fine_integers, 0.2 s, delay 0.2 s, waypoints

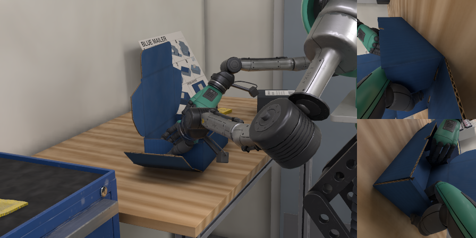R 502 -93 31, 47 -1 -88, -4 100 -3, 4, tips 14 39 122, 20 57 124, 4 59 124, -12 60 121, -28 60 109. L 481 135 26, 77 9 -64, -6 100 6, 0, tips 17 -43 123, 16 -55 125, 4 -52 126, -12 -49 121, -28 -52 109. Base. Camera -150 1273 484, 45 -86 -26, -89 -45 -3
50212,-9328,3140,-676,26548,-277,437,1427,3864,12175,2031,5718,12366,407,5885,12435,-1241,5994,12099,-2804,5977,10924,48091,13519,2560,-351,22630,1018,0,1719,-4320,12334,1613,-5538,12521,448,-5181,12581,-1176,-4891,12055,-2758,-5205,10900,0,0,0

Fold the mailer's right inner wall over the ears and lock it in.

50156,-9322,2380,-1358,24127,1969,0,1828,4810,11904,2066,5349,12259,403,5439,12236,-1209,5866,12015,-2755,5948,10890,48092,13759,1660,-375,22425,1018,74,1864,-7166,10849,1980,-3814,11751,429,-4223,12042,-1138,-4658,11941,-2749,-5200,10900,-64,-67,2
